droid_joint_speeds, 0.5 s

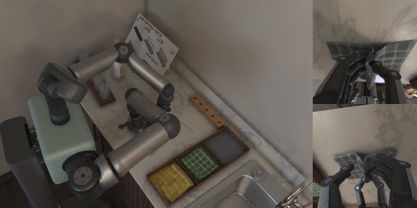R joints 102 -6 -107 100 -70 3 97, 418 103 986, 10 2 -99, -15 99 1, 52, tips 0 -36 145, 23 34 147, 0 34 147, -23 34 146. L joints 100 16 -126 81 -66 33 -111, 511 132 938, -33 -2 -94, 12 -99 -2, 1, tips 0 17 145, 23 -1 145, 0 -2 147, -23 3 146. Torso joints 810. Base. Camera 18 -730 2320, 33 55 -76, 90 -43 8

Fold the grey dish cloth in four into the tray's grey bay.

[-0.04, -0.04, -0.15, 0.01, 0.10, -0.20, -0.03, 0.63, 0.000, 0.001, -0.001, 0.000, -0.002, 0.000, 0.000, -0.002, 0.000, 0.000, -0.002, 0.000, 0.00, 0.00, 0.00, 0.00, 0.00, 0.00, 0.00, 1.00, 0.000, 0.000, 0.000, 0.000, 0.000, 0.000, 0.000, 0.000, 0.000, 0.000, 0.000, 0.000, 0.001, 0.000, 0.000, 0.000]
